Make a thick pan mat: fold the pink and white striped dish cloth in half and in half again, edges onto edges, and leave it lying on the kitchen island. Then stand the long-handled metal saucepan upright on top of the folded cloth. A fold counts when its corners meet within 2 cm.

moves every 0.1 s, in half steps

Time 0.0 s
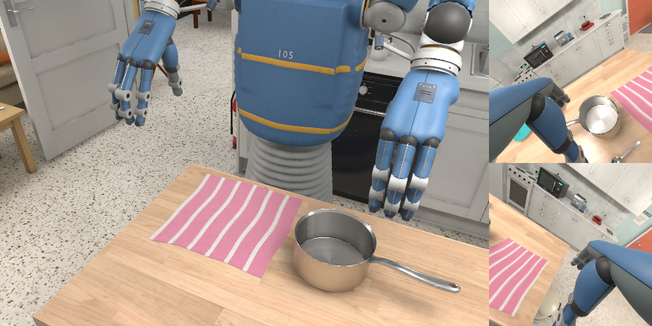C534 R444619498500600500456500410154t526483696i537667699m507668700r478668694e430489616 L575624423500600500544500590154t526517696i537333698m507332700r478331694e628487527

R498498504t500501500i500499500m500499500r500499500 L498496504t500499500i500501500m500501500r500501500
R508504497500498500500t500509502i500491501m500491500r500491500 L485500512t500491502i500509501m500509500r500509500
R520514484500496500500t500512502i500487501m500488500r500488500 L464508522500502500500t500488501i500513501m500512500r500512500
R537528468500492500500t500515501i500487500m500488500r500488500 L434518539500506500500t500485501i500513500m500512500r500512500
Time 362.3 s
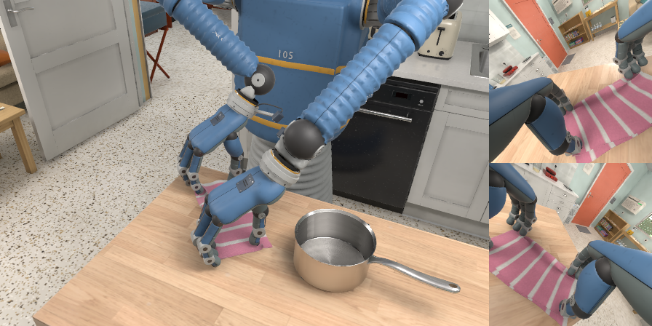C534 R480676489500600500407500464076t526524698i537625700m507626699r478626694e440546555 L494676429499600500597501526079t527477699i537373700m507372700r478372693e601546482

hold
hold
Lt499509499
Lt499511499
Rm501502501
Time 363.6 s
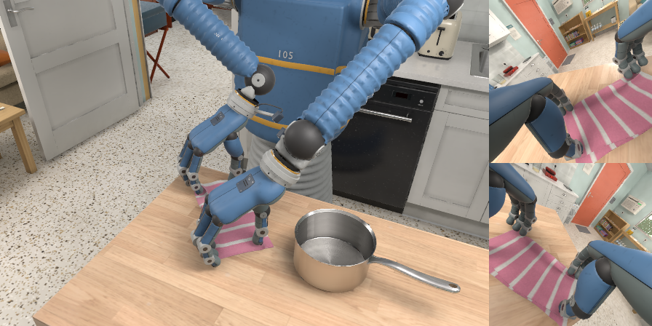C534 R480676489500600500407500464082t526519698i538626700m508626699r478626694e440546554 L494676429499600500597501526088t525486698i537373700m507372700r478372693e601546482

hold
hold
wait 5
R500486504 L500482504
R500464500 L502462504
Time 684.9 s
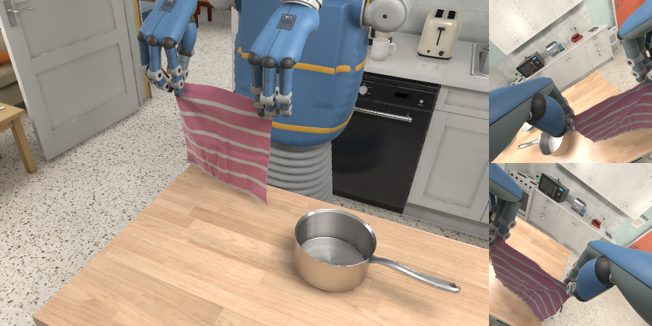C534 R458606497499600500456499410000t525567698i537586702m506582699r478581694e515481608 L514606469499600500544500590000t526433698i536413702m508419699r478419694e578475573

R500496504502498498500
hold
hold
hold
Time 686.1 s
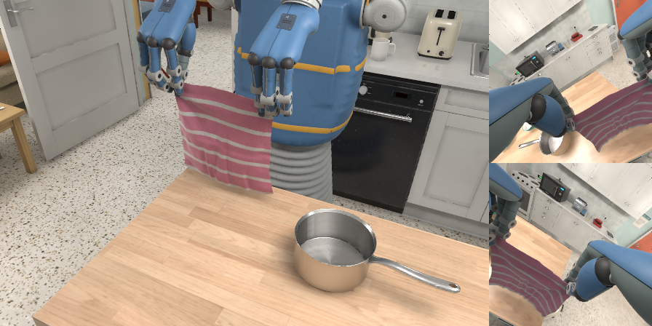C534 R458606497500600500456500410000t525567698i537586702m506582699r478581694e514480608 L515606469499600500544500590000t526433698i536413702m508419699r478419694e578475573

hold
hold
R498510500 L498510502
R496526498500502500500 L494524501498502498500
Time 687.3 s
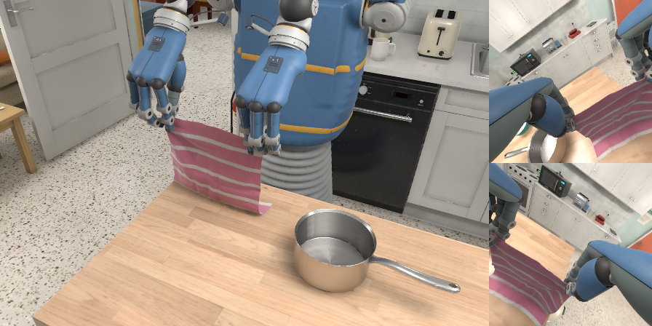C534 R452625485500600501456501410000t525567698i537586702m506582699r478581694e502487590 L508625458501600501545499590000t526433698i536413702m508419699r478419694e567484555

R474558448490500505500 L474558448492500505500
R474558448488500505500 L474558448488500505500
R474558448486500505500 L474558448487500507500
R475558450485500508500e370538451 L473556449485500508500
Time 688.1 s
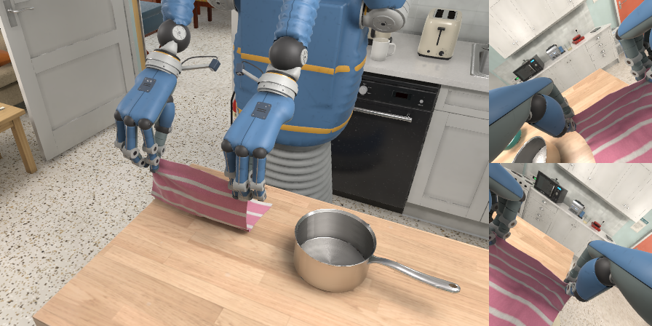C534 R443645467494599490456489411000t525567698i537586701m506582699r478581694e472498576 L499645439495599490544511589000t526433698i536413702m508419699r478419694e556498537

R490518481e437536476
R497506492494500501500e464524484 L497506492
L502498500
hold
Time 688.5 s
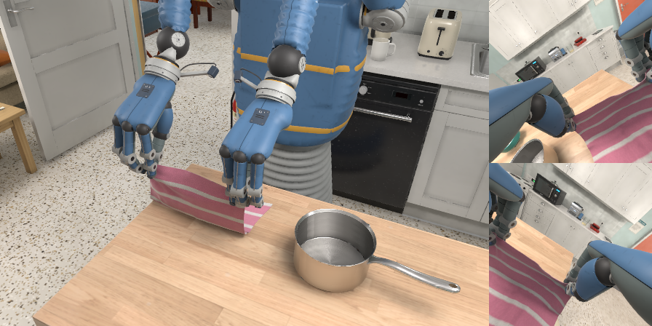C534 R442647465493599488456486411000t525567698i537586701m506582699r478581694e464501575 L498647437494599487544514589000t526433698i536413702m508419699r478419694e554501536

hold
hold
hold
hold
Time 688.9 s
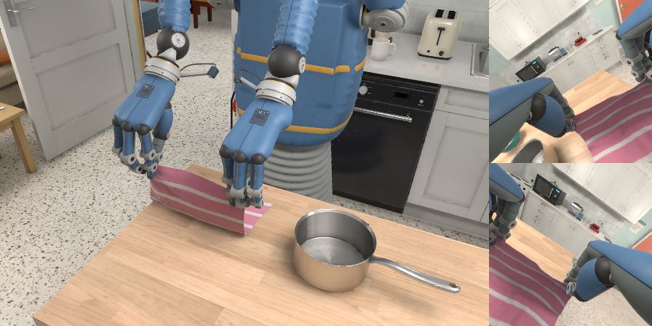C534 R442647465494599487456486411000t525567698i537586701m506582699r478581694e463501574 L498647437494599487544514589000t526433698i536413702m508419699r478419694e554501535

R500496504
R503500512496500502500 L507498509496500502500
R510504523490500505500 L512502523490500505500
R520512542483502508500 L522510540483502510500
R532518557475502511500 L530514555475502513500e495508494
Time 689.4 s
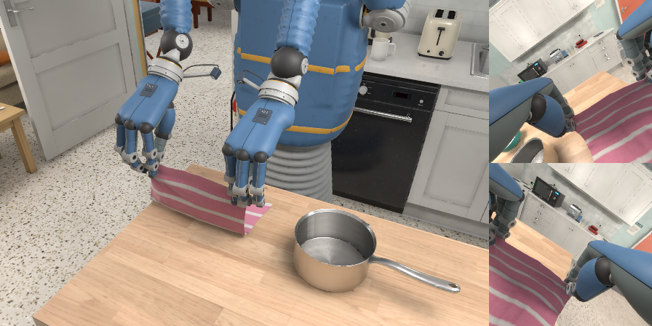C534 R443648467491598484456481412000t525566698i537585701m506582699r478581694e458501576 L499647439492598483544519588000t526433698i536413702m508419699r478419694e553501537

R539522568469500513500e391552499 L537522567469502515500e500516478
R542528570467500515500e392572485 L540530570467500515500e502528460
R541536568467500515500e396592471 L539538568467500515500e502544438
R537542567467500515500e423604454 L535544565469500515500e500562420
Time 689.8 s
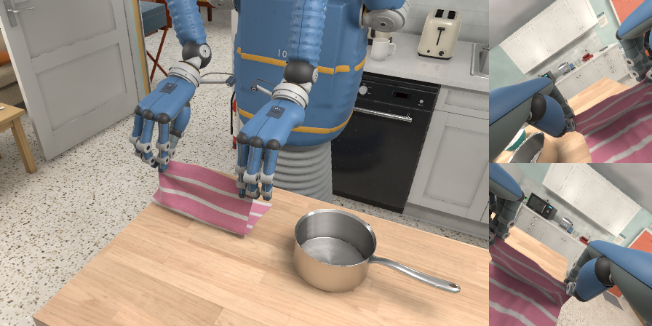C534 R447650476483593468458464417000t525566698i537585701m506582699r478581694e442509576 L504650448484593468542536583000t526433698i536413702m508419699r478419694e553503534

R535548565469500513500 L535550561469502515500e496580404
R535552563469500513500 L532554559471502515500e497598394
R534556559471500513500 L532556557473502515500e497616390
R532560555473500513500e531620412 L530560553475502515500e499632390
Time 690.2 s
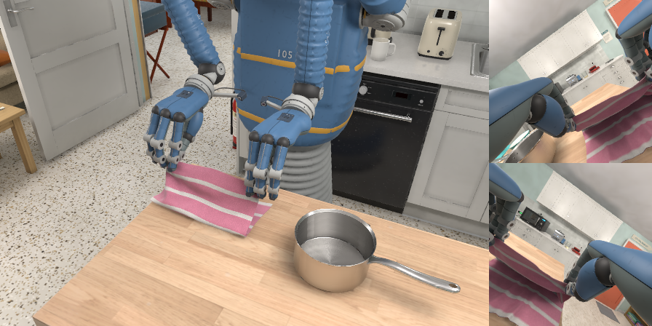C534 R453658485475583451462445426000t525566698i537585701m506582699r478581694e438525566 L509658457475583450538556574000t526433698i536413702m508419699r478419694e551516521

R529564551475500513500e555620412 L527564549477502514500e492644400
R525568546477500512500e572618416 L525568544477500512500e476650420
R522564538481500510500e571610428 L520566536481500512500
R517554528487502507500e559592446 L515556529487500507500
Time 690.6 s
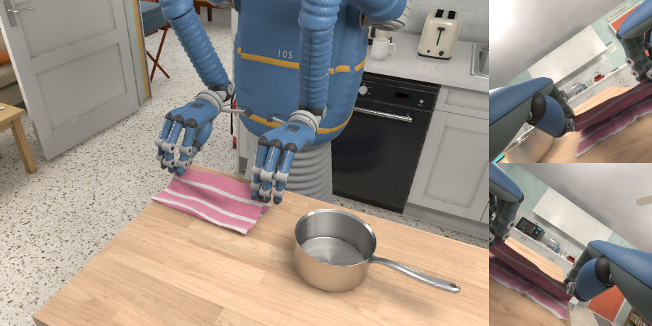C534 R456667492470574440466433434000t525566698i537585701m506582699r478581694e447543552 L512667464470574440534567566000t526433698i536413702m508419699r478419694e548537508

R512538521490502505500e540566464 L510538519490500505500
Re520536482 L505520512
hold
R500500504502502502500
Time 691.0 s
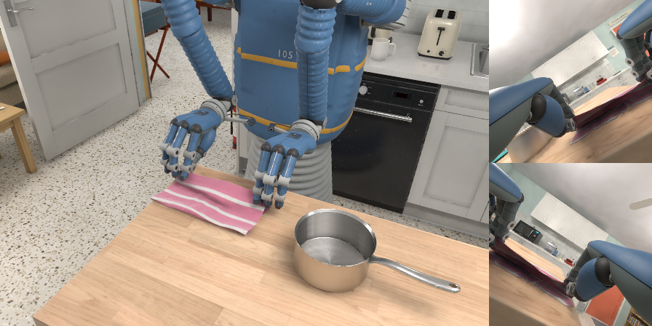C534 R457672494468570436467429438000t525566698i537585701m506582699r478581694e452552548 L513672465468570437532571563000t526433698i536413702m508419699r478419694e545548506

L500498502502500500500
hold
hold
hold
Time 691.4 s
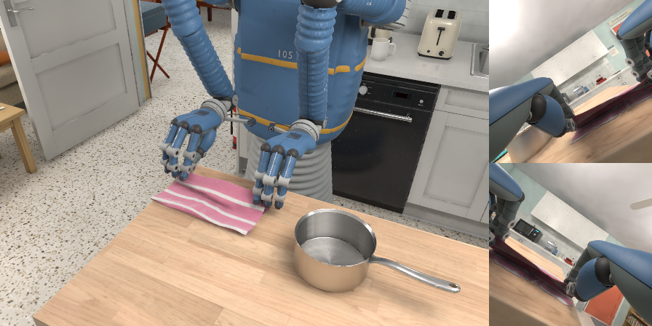C534 R457672494467571438467430437000t525566698i537585701m506582699r478581694e452551548 L513672465468571437532570563000t526433698i536413702m508419699r478419694e546547505

hold
R502496502
hold
hold
hold
hold
R500496504
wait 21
R500500500 L503502506
R500502498 L505504508
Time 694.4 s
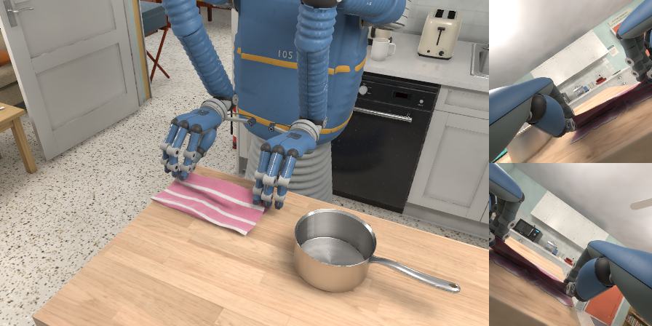C534 R457672494468571438467430437000t525566698i537585701m506582699r478581694e452551548 L513672466468571437532570563000t526433698i536413702m508419699r478419694e546547505

L505506510
hold
hold
hold
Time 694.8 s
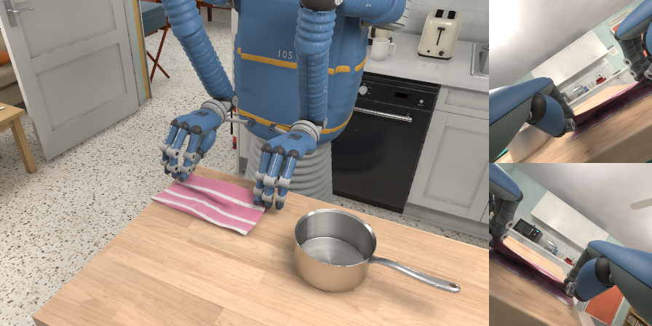C534 R457673494468571438467430437000t525566698i537585701m506582699r478581694e452551548 L514673466468571437532570563000t526433698i536413702m508419699r478419694e545549505

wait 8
R500494500t505530488i499477491r500501500 L500494498t504469487i500525490
R498492496t504517493i500491496m501499498r500505500 L498492496t503482492i501514494m500500498r500495500
Rt502498498i500502498m501509500r500511500 L498490496t501501498i501500497m499491500r500489500
R498492496t501488501i499506498m501513501r500515500 L498492498t499513500i500492498m499486501r501490499
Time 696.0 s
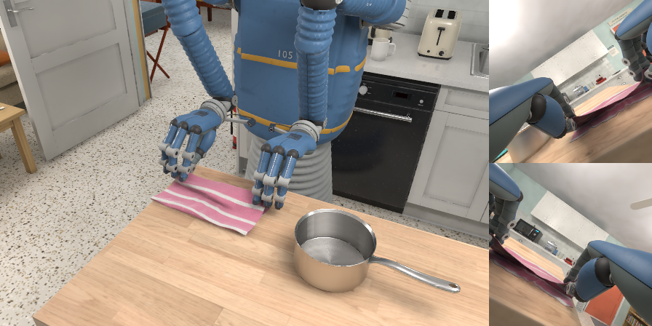C534 R457672493467571438467430437000t525567696i538588701m507585698r478586694e452551548 L513673466468571437532570563000t527433697i538412701m507416698r478414694e546548505

R500494500t501485502i499511499m500513502r500511500 Lt499515501i499491499m500486502r500489500
R503496506t501487502i499510500m500507501 L503496506t500513501m500493501
R508496519t500496500i500504500m500502500r500501500 L512496517t500504500i500497500m500499500
R514496537m500499500 L521496532
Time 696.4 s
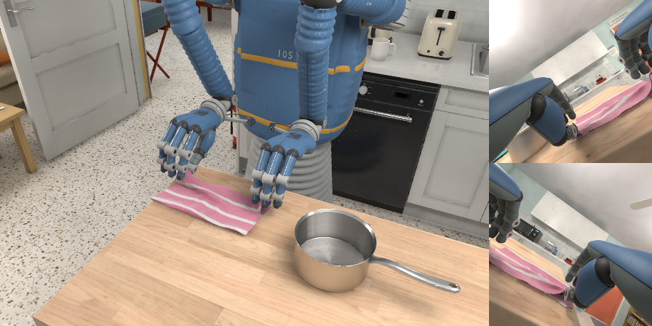C534 R457672493467571438467430437019t526552698i537597700m507597700r478597694e452550548 L513672466468571437532570563018t526447698i537403700m507403700r478404693e546547505

R522490554m500499500 L531490549t500499500i500501500
R525478566500498500500t500501500i500499500 L536478561502500500500
R525454564510496495500 L535454561512498495500e526444503
R520430554523494490500 L527430551523496490500e582382491
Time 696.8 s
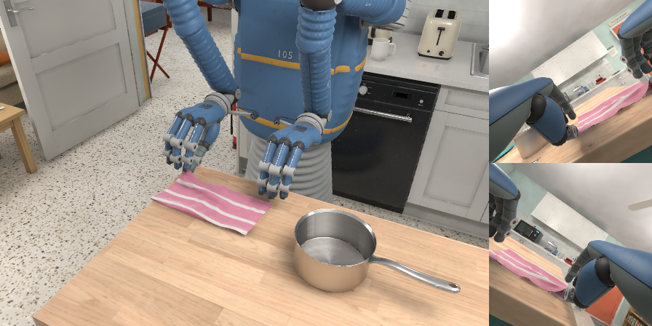C534 R461670502468572438467430436017t526554698i537596700m507596700r478597694e453550548 L519670474468572438533569564017t526447698i537404700m507404700r478403694e546547506

R513410531533496485500e430332596 L515408531531496485500e641328485
R507398511536498482500e389322634 L501398512536498482500e690306488
R503400490536498482500e369346652 L489400493537502484500e694312512
R498408476532498483500e391370648 L480408484535504486500e672334534
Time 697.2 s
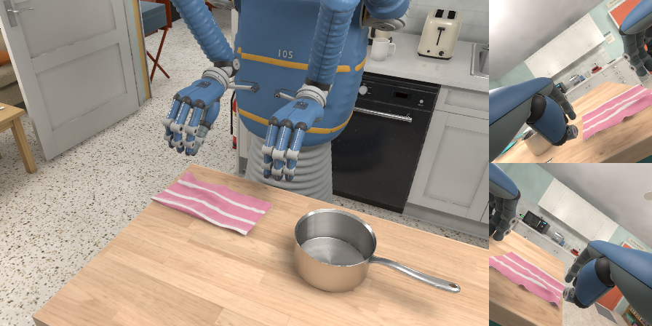C534 R462659506474582450463443426016t526554698i537596700m507596700r478597694e440525564 L521659478477582448536557574017t526447698i537404700m507404700r478403694e568520505

R498432478523496486500 L482430486525504491500
R499458486
hold
hold
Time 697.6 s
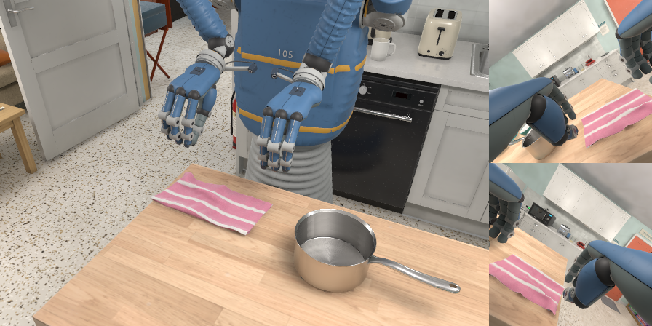C534 R462649504481590461461457419016t526554698i537596700m507596700r478597694e432513578 L519650477481590461540544581017t526447698i537404700m507404700r478403694e583505510

hold
hold
R500498498502492500500 L508496499500504500500
R499498494508482501500 L515496494500506500500
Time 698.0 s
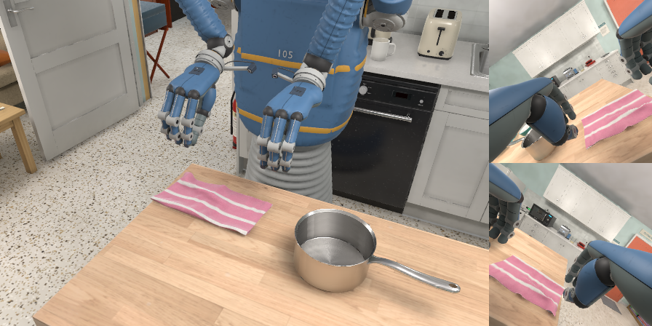C534 R462649504482590460461456419016t526554698i537596700m507596700r478597694e431513579 L519649476480590461540544580017t526447698i537404700m507404700r478403694e583505510

R499500486514470501500 L525496489500508498500
R498500480518462500500 L531496485502510500500
R498500478518456500500e425496574 L534494482502512500500
R498500476520454498500e398520583 L534494480502514500500
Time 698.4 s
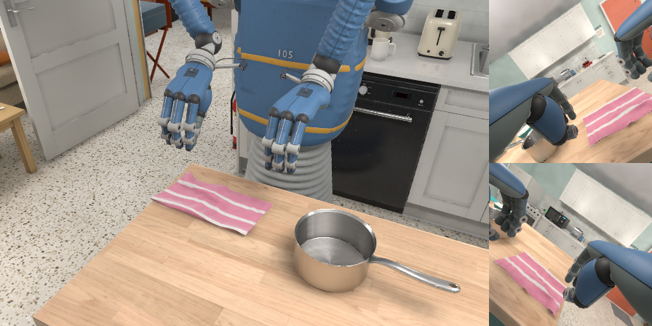C534 R462650501487593466477464410016t526554698i537596700m507596700r478597694e426510587 L523649474479590462544543578017t526447698i537404700m507404700r478403694e590504508

R496500476520452498500e384540585 L536494480502512498500
R496500476520452498500e391548576 L536496482502512498500
R494500477518452498500e412548561 L536496482502512498500
R496500476518452496500e434542543 L536496482500512500500
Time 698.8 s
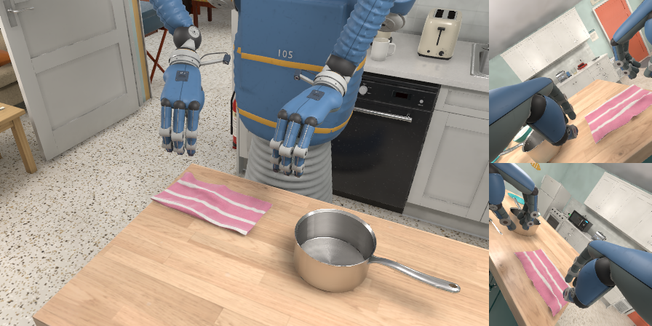C534 R462652497495597476502476403016t526554698i537596700m507596700r478597694e411514599 L528649471477591465551542575017t526447698i537404700m507404700r478403694e601503507

R497500474516454496500e458532522 L538496480500512500500
R499500474516454496500e484518502 L538496480502512498500
R501502474516454498500e514502478 L538494480502512498500
R501504474516454498500e540490456 L536494482502512498500
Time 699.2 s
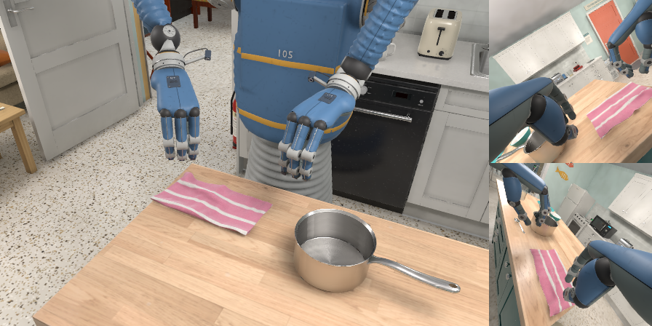C534 R462653494501599486527487405016t526554698i537596700m507596700r478597694e408515601 L533649467475591467556541571017t526447698i537404700m507404700r478403694e613503506

R503506474512452501500e550490442 L536494482502512500500
R503512476508452503500e555496434 L538496480502512500500
R506518477504452504500e561504427 L538496480502512500500
R508524479502452504500e566510421 L536496482502512498500
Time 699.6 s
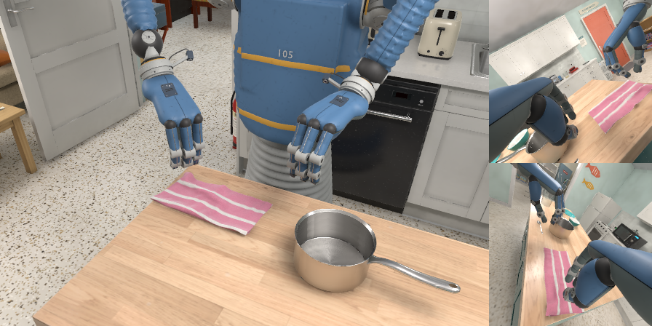C534 R462655491503600494549493413016t526554698i537596700m507596700r478597694e417513592 L538649465473591470561540568017t526447698i537404700m507404700r478403694e625503506

R508526479503452506500e572514416 L536496482502512498500
R508526481503452506500e577520411 L534494482500512498500
R508526481505450506500e579528409 L534494482500512500500
R506530481505452506500e583536409 L536494482500512500500
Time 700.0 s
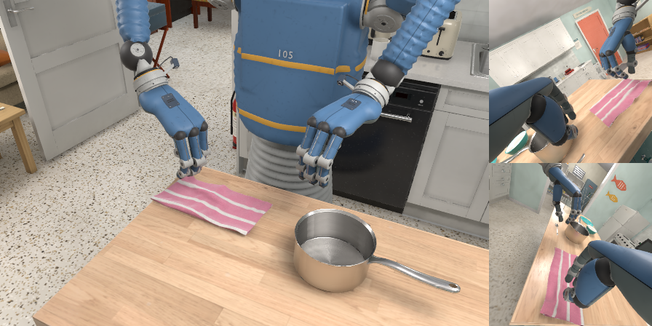C534 R463659487502600496571496430016t526554698i537596700m507596700r478597694e428515580 L543649462472592473566539564017t526447698i537404700m507404700r478403694e637504508

R506540483505454506500e569552410 L534494482502512500500
R505554487503458506500e562562415 L534496482502510498500
R503562492502470504500e547564427 L529496485502510498500
R500562496500482504500 L523496490
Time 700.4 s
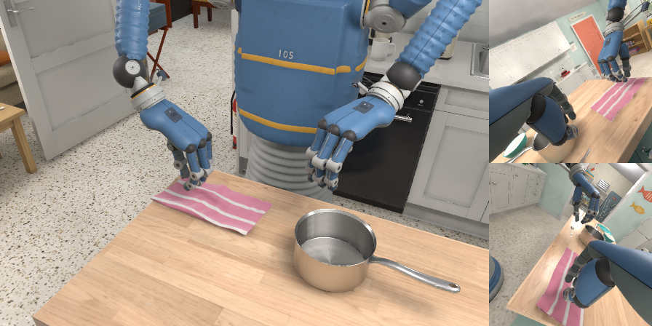C534 R465668484501600500588499453016t526554698i537596700m507596700r478597694e437522568 L550648458471592476571538559017t526447698i537404700m507404700r478403694e648507510

R498544500500492502500
L506494501500502500500
hold
L500496504
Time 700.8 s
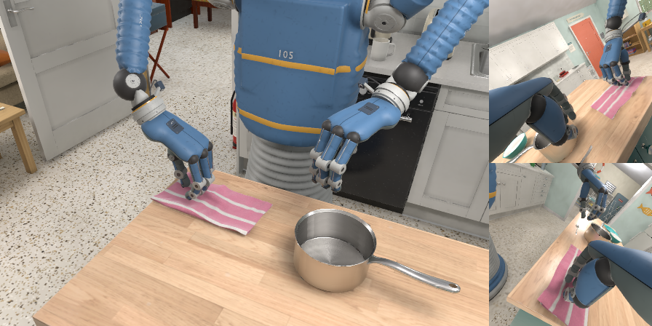C534 R464673484500600500590500456016t526554698i537596700m507596700r478597694e439526564 L551648457470593477572538558017t526447698i537404700m507404700r478403694e652508510

hold
hold
hold
hold
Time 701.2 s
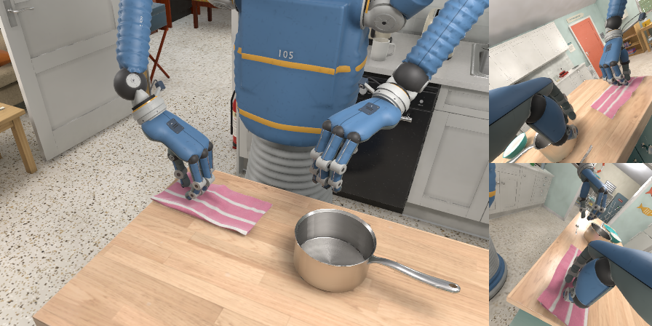C534 R464673484500600500590500456016t526554698i537596700m507596700r478597694e439526564 L551648457470593477572538558017t526447698i537404700m507404700r478403694e652508510

R498498504 L496496504
L496494504
hold
hold
L498496502
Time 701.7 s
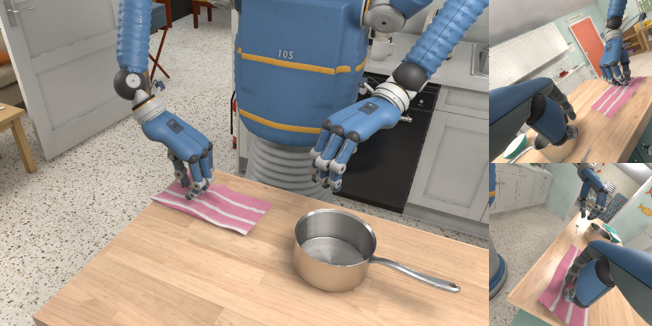C534 R464674484500600500590500456016t526554698i537596700m507596700r478597694e439526564 L551648457470593477572538558017t526447698i537404700m507404700r478403694e652508510

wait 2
R498500504
R498506504
R498510504
R498510502
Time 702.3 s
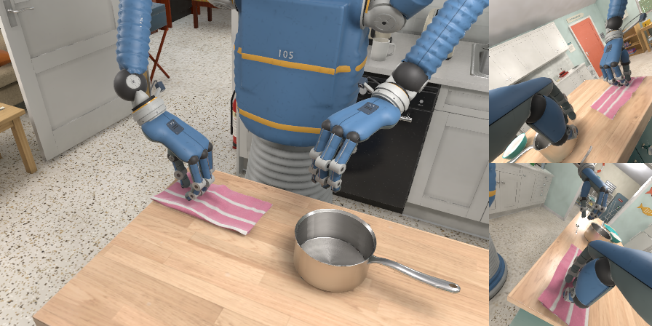C534 R464674484500600500590500456016t526554698i537596700m507596700r478597694e439526564 L551648457470593477572538558017t526447698i537404700m507404700r478403694e652508510

R498508502
R500506502
R500504504
R500504504
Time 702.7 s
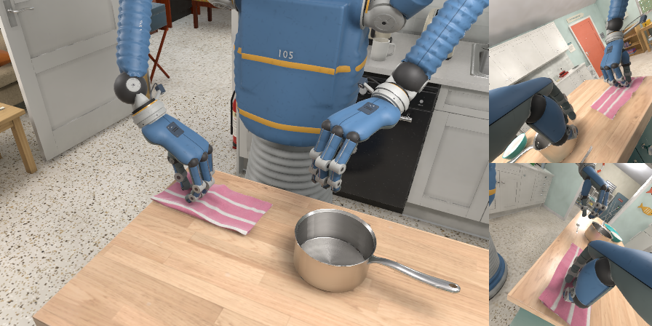C534 R464676484500600500590500456016t526554698i537596700m507596700r478597694e438528564 L551648457470593477572538558017t526447698i537404700m507404700r478403694e652508510

hold
hold
hold
R493502507
R485502510
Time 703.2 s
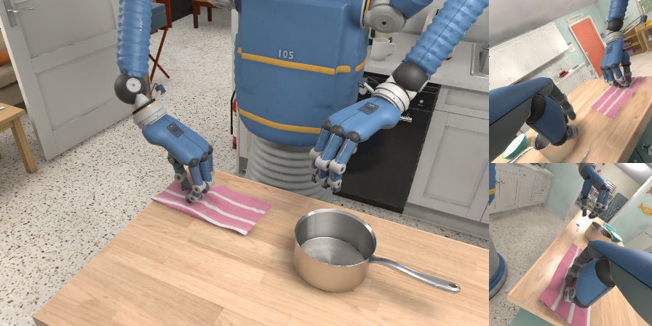C534 R464676484500600500590500456016t526554698i537595700m507596700r478597694e438528564 L551648457470593477572538558017t526447698i537404700m507404700r478403694e652508510

R473502515
R466502520
R460502522
R460502522
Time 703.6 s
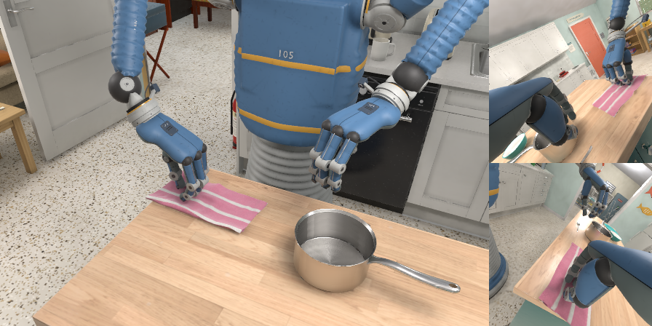C534 R459676486500600500590500456015t526555698i537596700m507596700r478597694e436528565 L551648457470593477572538558017t526447698i537404700m507404700r478403694e652508510

R462502522
R466502520t500498501i500501500m500500499
R470502519
R477502514
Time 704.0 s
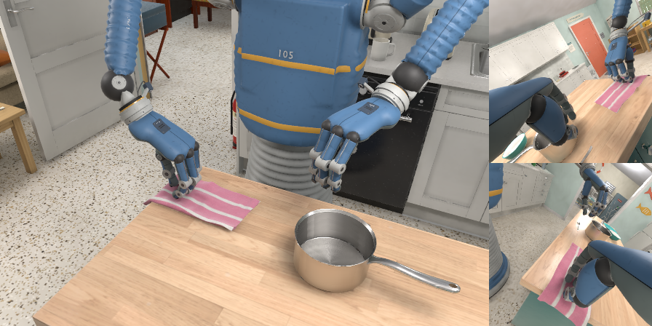C534 R454676488500600499590500456015t526555698i537596700m507596699r478597694e433527567 L551648457470593477572538558017t526447698i537404700m507404700r478403694e652508510

R485502512m500500501
hold
Ri500499500
Rt500497501
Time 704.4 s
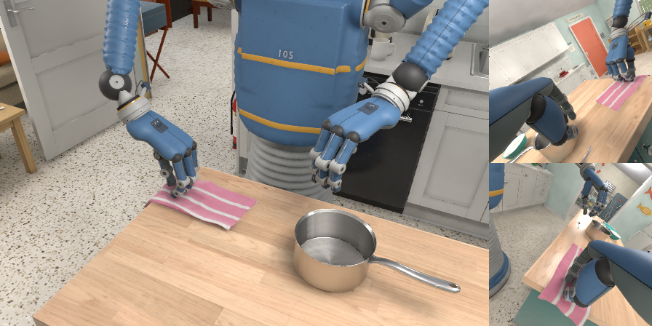C534 R453676489500600500590500456015t526555698i537596700m507596700r478597694e433527567 L551648457470593477572538558017t526447698i537404700m507404700r478403694e652508510

hold
hold
Rt500497500
hold
hold
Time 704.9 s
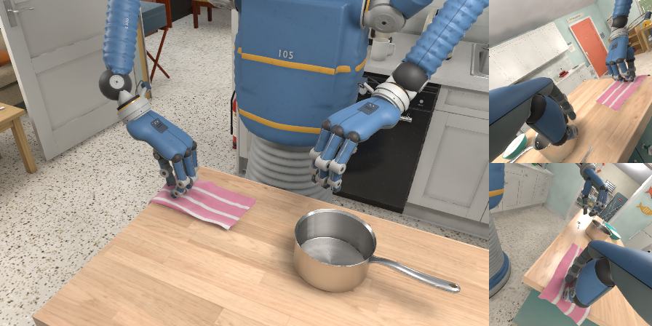C534 R453676489500600500590500456016t526553698i537596700m507596700r478597694e433527567 L551648457470593477572538558017t526447698i537404700m507404700r478403694e652508510

hold
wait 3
R495480507t500497501i500502501m500502500r500502500
R489458509498500502500t501487501i500512501m500511500r500510500
R477440514497502510500t501480500i500521500m500516500r500517500
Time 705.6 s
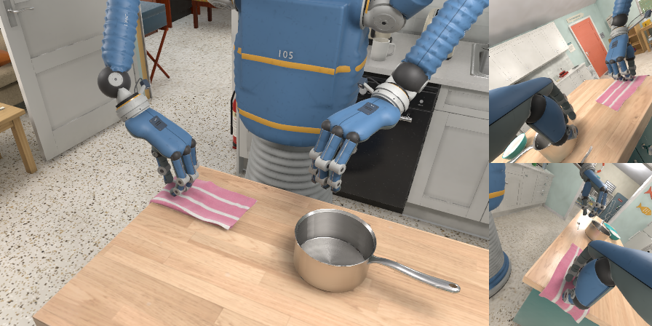C534 R452674490499600500590500456032t527545699i537603701m507603700r478603694e433526568 L551648457470593477572538558017t526447698i537404700m507404700r478403694e652508510

R466436522494504523500t500487499i500514499m500514500e531434527
R457446529491506533500t499495499i500505499m500507500r500507500e543426530
R451460533490508539500t500501500e551428529
R445468536490508543500t500501500e559434524
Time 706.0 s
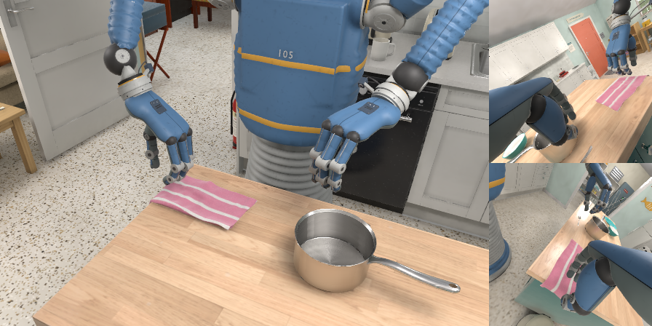C534 R445666493482598495587513452051t527536698i537613699m507613700r478614694e438513574 L551648457470593477572538558017t526447698i537404700m507404700r478403694e652508510

R443472536490508543500
R443474536491506545500
R445476536490506543500
R453478533492506537500
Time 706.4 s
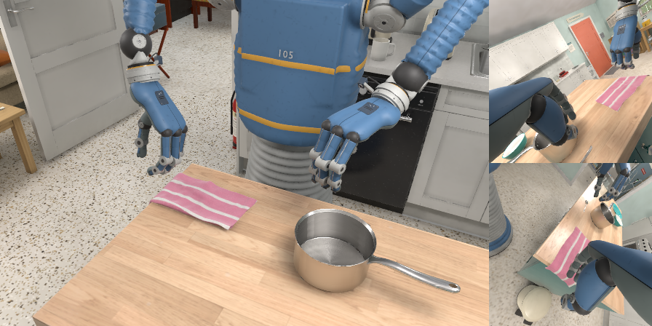C534 R436662497462592491580528448050t527537698i537613699m507613700r478614694e446503580 L551648457470593477572538558017t526447698i537404700m507404700r478403694e652508510

R463482526495504529500
R478488516498502518500
hold
hold
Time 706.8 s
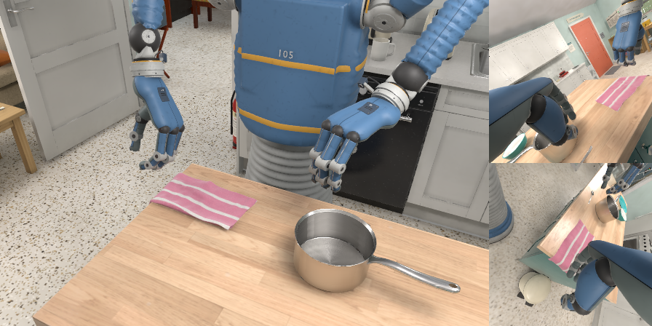C534 R431660500450586489575537445050t527537698i537613699m507613700r478614694e451499581 L551648457470593477572538558017t526447698i537404700m507404700r478403694e652508510

hold
hold
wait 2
R498498502
R496496500498502500500
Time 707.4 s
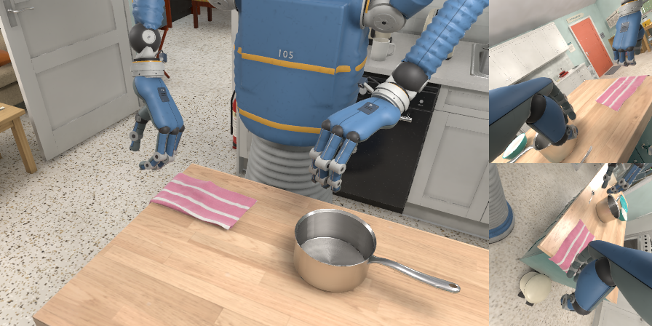C534 R431660500450586490575537445050t527537698i537613699m507613700r478614694e452499581 L551648457470593477572538558017t526447698i537404700m507404700r478403694e652508510

R496496498
R494494497496502500500
R493494495496500500500e493510493
R491494493494500501500e491510493
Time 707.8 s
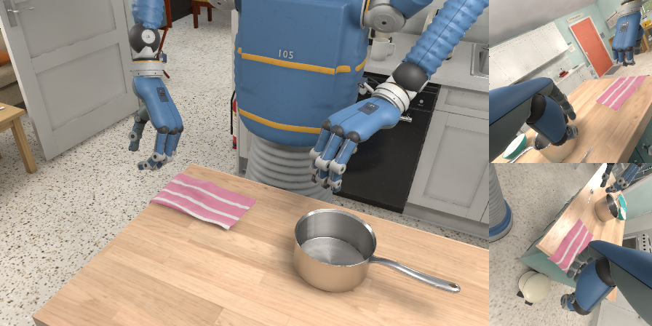C534 R430659499449586489574537444050t527537698i537613699m507613700r478614694e451499581 L551648457470593477572538558017t526447698i537404700m507404700r478403694e652508510

R487494491492500501500e493510493
R485492492492502503500e491508493
R481492490492502503500e489508495
R479490490492502503500e489508495
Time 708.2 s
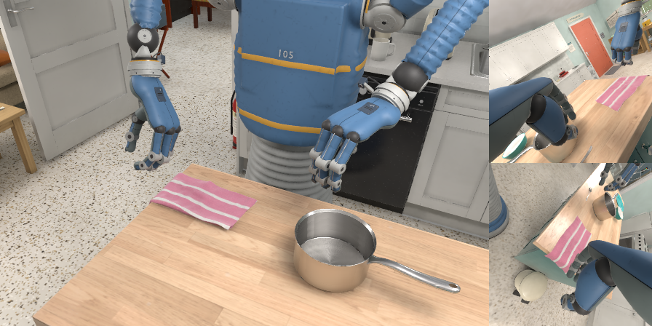C534 R428659497448585486574536442050t527537698i537613699m507613700r478614694e449499582 L551648457470593477572538558017t526447698i537404700m507404700r478403694e652508510

R477490490492502505500e489510495
R473490493490504505500e489510495
R471490493493504507500e488510497
R468490497493506507500e486510497
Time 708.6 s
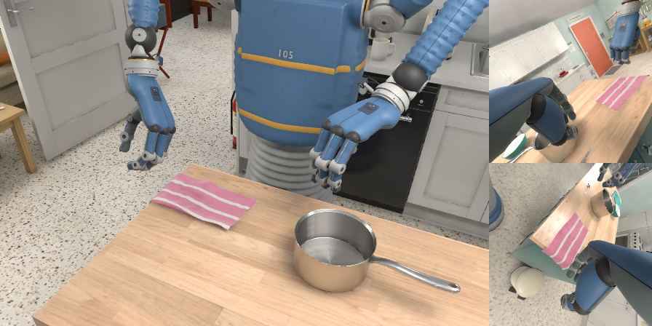C534 R424657495446583484572535440050t527537698i537613699m507613700r478614694e446499583 L551648457470593477572538558017t526447698i537404700m507404700r478403694e652508510

R464492500495506509500e485510495
R462494504495506509500e487510495
R461496508497506508500e487510495
R459496514499506508500e488510497
